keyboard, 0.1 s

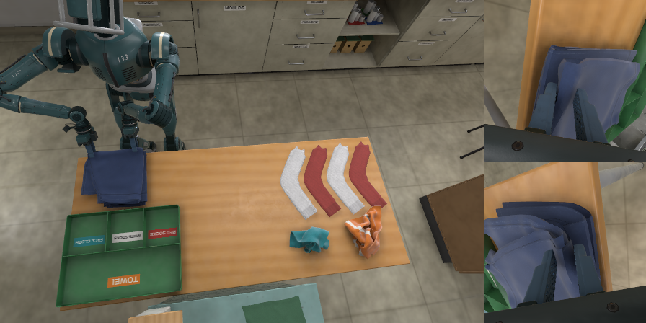R -637 1256 542, 6 84 -54, -10 54 83, 22. L -438 1256 577, 9 74 -67, 9 -67 -74, 22. Base. Camera 1323, 7 92 38, 100 -8 0

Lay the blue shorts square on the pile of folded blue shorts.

R> a1 r7 w8 i4 L> a1 r7 w7 i3
